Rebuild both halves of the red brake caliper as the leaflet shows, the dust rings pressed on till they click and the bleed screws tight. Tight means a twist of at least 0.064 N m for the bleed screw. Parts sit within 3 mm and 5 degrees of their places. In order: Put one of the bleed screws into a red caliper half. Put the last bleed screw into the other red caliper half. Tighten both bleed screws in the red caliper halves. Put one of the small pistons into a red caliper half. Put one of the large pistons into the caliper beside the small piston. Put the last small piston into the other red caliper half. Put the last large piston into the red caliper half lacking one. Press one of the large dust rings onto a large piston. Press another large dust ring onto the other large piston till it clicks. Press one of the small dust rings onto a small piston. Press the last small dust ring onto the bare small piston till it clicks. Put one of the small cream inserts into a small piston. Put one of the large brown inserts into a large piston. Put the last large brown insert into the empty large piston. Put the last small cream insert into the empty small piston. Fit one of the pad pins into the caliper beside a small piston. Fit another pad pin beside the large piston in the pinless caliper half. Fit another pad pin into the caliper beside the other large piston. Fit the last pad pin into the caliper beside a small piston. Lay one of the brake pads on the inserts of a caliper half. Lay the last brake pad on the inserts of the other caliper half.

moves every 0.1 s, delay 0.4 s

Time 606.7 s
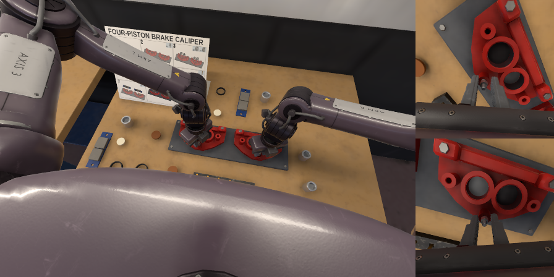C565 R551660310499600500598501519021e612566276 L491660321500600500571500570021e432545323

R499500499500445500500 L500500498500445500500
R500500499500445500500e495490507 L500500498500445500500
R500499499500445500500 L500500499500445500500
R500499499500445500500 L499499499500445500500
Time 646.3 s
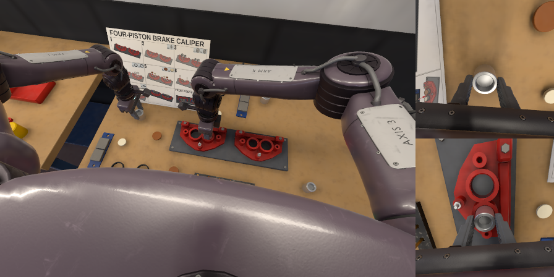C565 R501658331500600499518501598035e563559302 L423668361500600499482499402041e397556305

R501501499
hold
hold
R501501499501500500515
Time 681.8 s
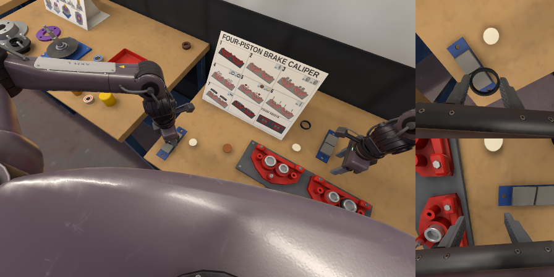C565 R619656301500600499554501584066e631550237 L467653323500600500534500406051e400556309

R494504545
R494504546
R494504541
R495503535
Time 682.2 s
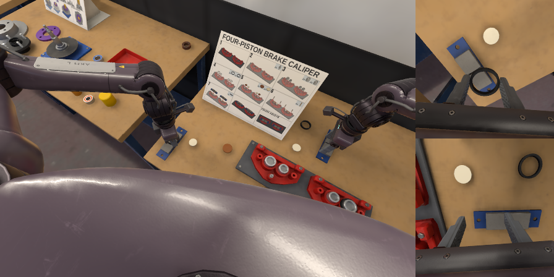C565 R616658321500600499554501584066e626551258 L467653323500600500534500406051e400555309

R496502525
R498500515
R499500506
R500499501
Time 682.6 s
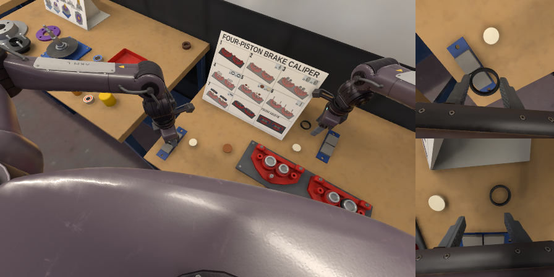C565 R614661341500600499554501584066e615555275 L467653323500600500534500406051e400555308

R500499499501500500500
hold
hold
hold
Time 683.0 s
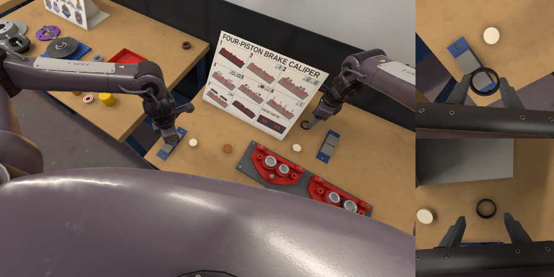C565 R613661349500600499554501584066e608558282 L467653322500600500534500406051e400555308

hold
R499499497
R500499497
hold
hold
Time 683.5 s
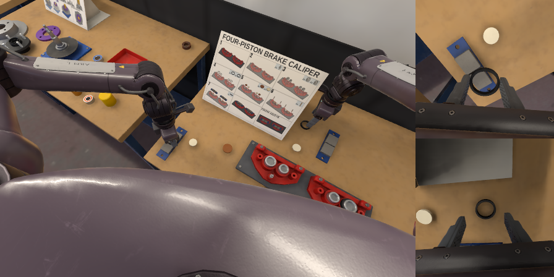C565 R613661349500600500554500584066e608558282 L467653323500600500534500406051e400555308

hold
R499505499
R499513499e489506510
R500520499e486512511
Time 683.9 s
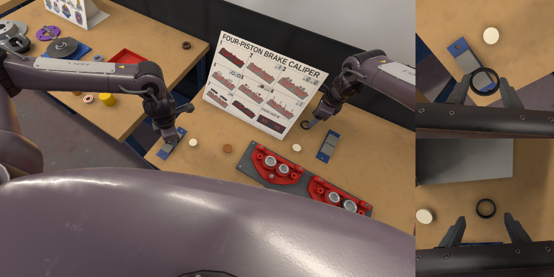C565 R613661349500600500554500584066e609558282 L467653323500600500534500406051e400555308

R500522500
R499520499
R500513500500500500470
R500507499
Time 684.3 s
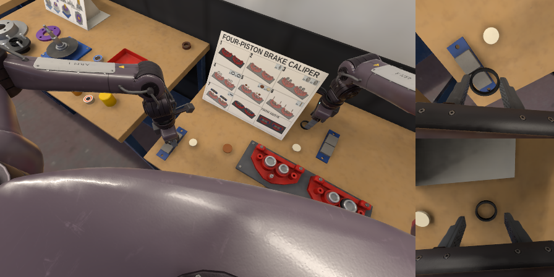C565 R613666349500600500554500584066e607559283 L467653323500600500534500406051e400556308

R499503498
R500500498
hold
hold
